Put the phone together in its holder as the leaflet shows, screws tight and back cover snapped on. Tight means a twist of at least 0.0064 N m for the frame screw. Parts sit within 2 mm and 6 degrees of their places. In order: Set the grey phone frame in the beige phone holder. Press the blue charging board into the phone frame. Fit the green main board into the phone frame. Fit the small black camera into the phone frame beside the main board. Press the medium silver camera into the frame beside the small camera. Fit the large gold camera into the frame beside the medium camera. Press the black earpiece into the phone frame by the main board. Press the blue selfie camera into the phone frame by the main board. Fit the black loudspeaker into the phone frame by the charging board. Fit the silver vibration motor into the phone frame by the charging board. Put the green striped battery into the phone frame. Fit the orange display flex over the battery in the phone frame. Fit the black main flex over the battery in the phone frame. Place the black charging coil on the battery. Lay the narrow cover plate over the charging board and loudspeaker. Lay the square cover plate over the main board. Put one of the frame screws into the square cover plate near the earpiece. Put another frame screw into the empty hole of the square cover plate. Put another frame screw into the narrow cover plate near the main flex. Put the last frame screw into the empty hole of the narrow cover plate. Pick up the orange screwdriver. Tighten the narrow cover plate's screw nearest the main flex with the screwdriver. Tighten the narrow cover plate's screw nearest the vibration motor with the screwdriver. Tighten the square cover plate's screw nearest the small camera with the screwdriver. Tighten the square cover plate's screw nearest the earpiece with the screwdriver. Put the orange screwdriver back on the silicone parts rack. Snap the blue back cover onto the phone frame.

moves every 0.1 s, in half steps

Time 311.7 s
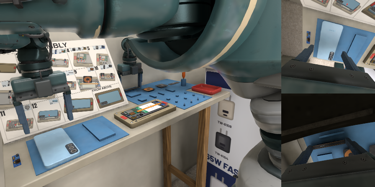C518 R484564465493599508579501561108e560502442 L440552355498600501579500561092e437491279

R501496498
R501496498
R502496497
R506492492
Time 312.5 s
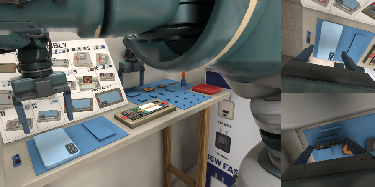C518 R487561461493599508579500561108e564501445 L440552355499600501579500561092e437491279

R523492470
R526494465
R525492464
R525492464
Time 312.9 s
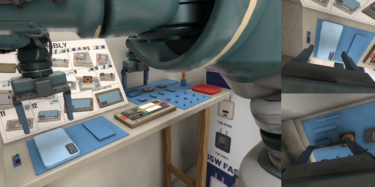C518 R492559454493599508579501561108e571500448 L440552355499600501579500561092e437491279

R525494464
R525496456
R526498452
R525498449
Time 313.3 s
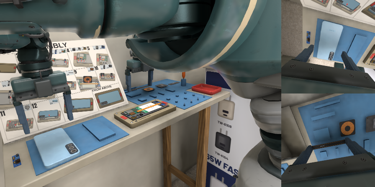C518 R498558445493599508579501561108e576500450 L440552355499600501579500561092e437491279

R524500448
R524498448
R524498448
R513498445
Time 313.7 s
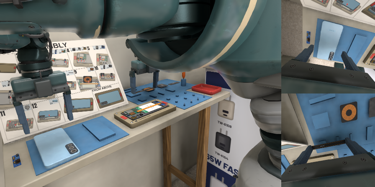C518 R503558434493599508579501561108e579500451 L440552355499600501579500561092e437491279

R503500445
R498502446
R498504446500498500500
R498504446
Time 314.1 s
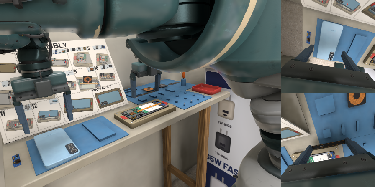C518 R503558424493599508579500561108e576501449 L440552355499600501579500561092e437491279

R495502446498498499500
R495502446498498499500
R497502448500498500500
R498502459
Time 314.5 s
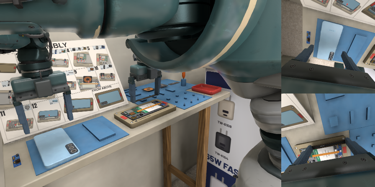C518 R502558411493599508578500562108e570502447 L440552355498600501579501561092e437491279

R499504472
R498506479
R499506482
R498506486
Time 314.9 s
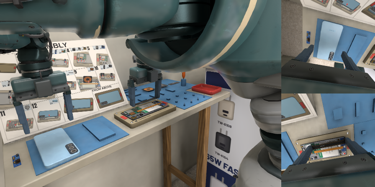C518 R502559406493599508578500562108e567503446 L440552355498600501579501561092e437491279

R499506492
R499506494
R501504496
R500504497
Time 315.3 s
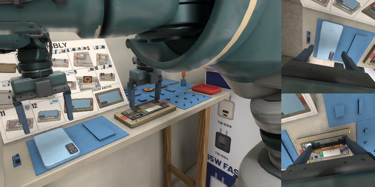C518 R502561404493599508578500562108e567504445 L440552355498600501579500561092e437491279

R500506500
hold
hold
R500500500
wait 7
R500502500
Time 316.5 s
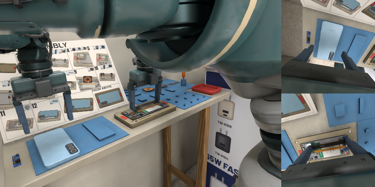C518 R502561404493599508578500562108e567504445 L440552355498600501579500561092e437491279

R500504500
R498504499
R500504500
hold
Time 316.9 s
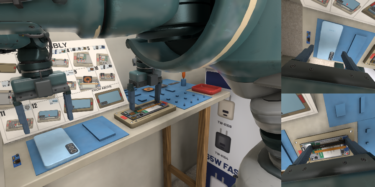C518 R502562404493599508578500562108e566505445 L440552355498600501579500561092e437491279

R502502501
R500502500
hold
R500502500
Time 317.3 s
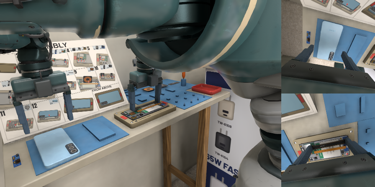C518 R502563404493599508578500562108e567505445 L440552355498600501579500561092e437491279

hold
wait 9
R500500500500500500514
hold
hold
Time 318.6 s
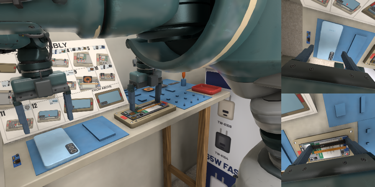C518 R502563404493599508578500562110e567505445 L440552355498600501579500561092e437491279

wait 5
R500498500
R500494500
hold
R499496502
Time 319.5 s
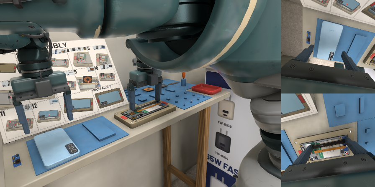C518 R502562404493599508578500563110e567505445 L440552355498600501579500561092e437491279

R500496500
R500496500
hold
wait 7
R500500500498500499484
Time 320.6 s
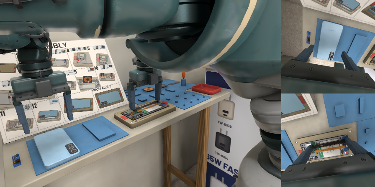C518 R502561404493599508578500562110e567504445 L440552355498600501579500561092e437491279

R500502500495500496500
R501502498494502495500
R501500498492502494500
R501500498492500494500
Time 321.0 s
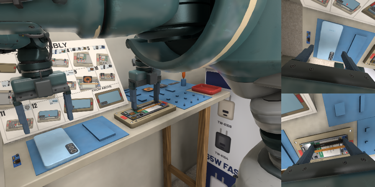C518 R502561404496600504579500562094e567505445 L440552355498600501579500561092e437491279

R500502500494500495500
R500502500496502495500
R502502501
hold
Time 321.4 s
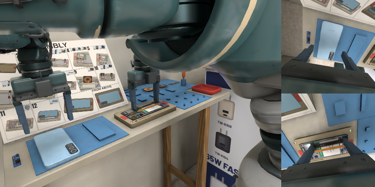C518 R502562404500600500579500561094e566505445 L440552355498600501579501561092e437491279

R500502500
hold
R500502500
R499502502
R499502502
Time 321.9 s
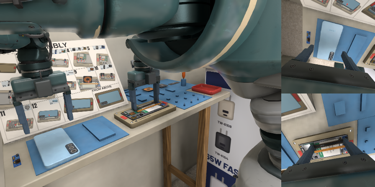C518 R502562404500600501579500561094e566505445 L440552355498600501579500561092e437491279

R499502502
R500502500
R500502500
R500504500
hold
R500504497
R500506497
hold
R500508497
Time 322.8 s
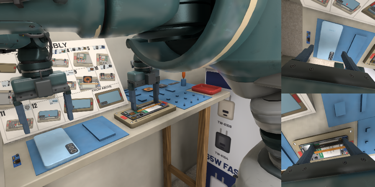C518 R502562404500600501579500561094e566506444 L440552355498600501579501561092e437491279

hold
R500510497
hold
R500512497
hold
R501514496
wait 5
R501506496498498499467
R501500496
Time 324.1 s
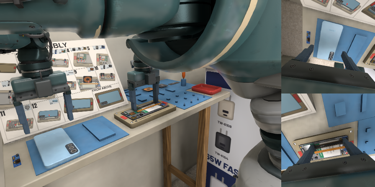C518 R502562404500600501579500561092e566506444 L440552354498600501579501561092e437491279

R502492497
R500486503
R502484511
R503486520
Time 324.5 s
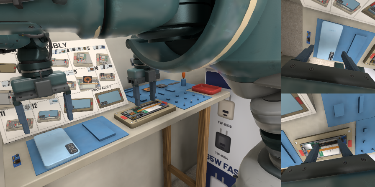C518 R502560405500600500579500562061e566504445 L440552355498600501579500561092e437491279

R503486522
R502486527
R502492541500502500500
R504498558
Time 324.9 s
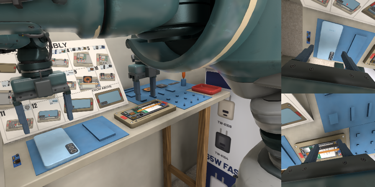C518 R503558413500600500579500561061e569503447 L440552354498600501579500561092e437491279

R505502566
R503502567
R502502564500502500500
R505502564
